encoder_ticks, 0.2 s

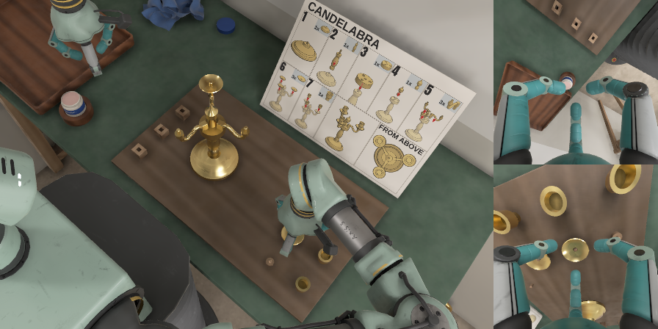R joints 78 46 -92 118 -134 102 88, 424 -203 55, 0 0 -100, -68 74 0, 62, tips 0 -39 141, 34 20 141, -34 19 141. L joints 127 63 -110 125 -106 112 -93, 370 304 271, 0 0 -100, -43 -90 0, 35, tips 0 25 132, 22 -12 132, -22 -12 132. Torso joints 359. Base. Camera 73 -321 1011, 38 28 -88, 64 -77 3
2937,2569,1002,3387,522,3212,3052,62,0,-39,141,34,20,141,-34,19,141,3489,2763,799,3467,844,3322,992,35,0,25,132,22,-12,132,-22,-12,132,359,0,0,2048

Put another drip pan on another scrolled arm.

2928,2561,1000,3377,516,3204,3055,59,0,-37,141,32,19,141,-32,18,141,3489,2763,799,3467,844,3322,992,34,0,26,132,22,-12,132,-22,-13,132,359,0,0,2048
